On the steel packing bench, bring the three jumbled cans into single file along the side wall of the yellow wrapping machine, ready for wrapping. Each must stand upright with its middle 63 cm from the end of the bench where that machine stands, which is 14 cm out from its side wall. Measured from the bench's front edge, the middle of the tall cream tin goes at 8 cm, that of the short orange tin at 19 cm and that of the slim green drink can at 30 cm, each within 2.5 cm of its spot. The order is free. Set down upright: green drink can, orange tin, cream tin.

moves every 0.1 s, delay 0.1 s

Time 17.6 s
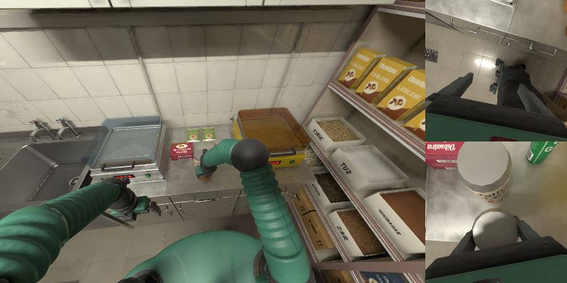C549 R492702359491597525594500535078e527574303 L429665290500600500599500514110e448543237

R541498535500506500500
R533497543500506500500
R525498547501505500500
R517503544501504500500
R511510536
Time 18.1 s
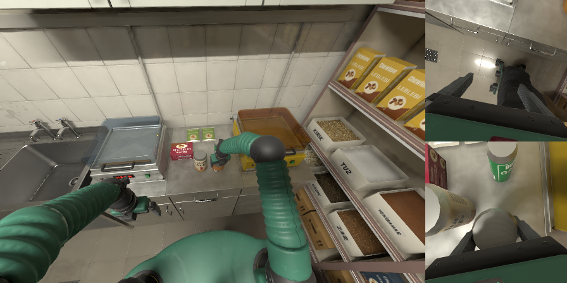C549 R512702379494597524597500525078e540581311 L429665290500600500599500514110e448543237

R506516523501501500500
R502519511
R500516502
R499510498
R499503498
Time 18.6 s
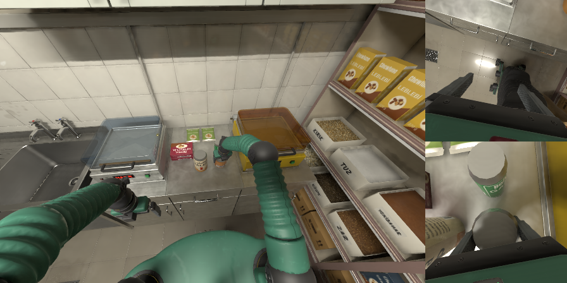C549 R515712390494597525597500523078e542595317 L429665290500600500599500514110e448543236

hold
hold
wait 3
R499497498
hold
hold
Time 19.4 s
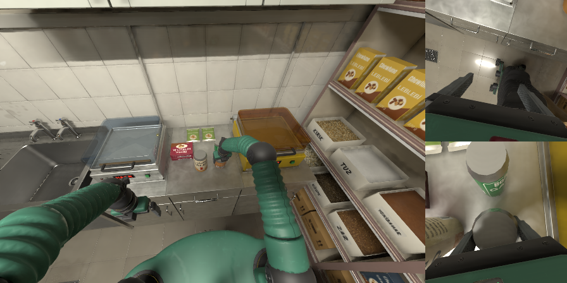C549 R515713390494597525597500523078e541596318 L429665290500600500599500514110e448543237

hold
R500498499500500500532
hold
hold
hold
hold
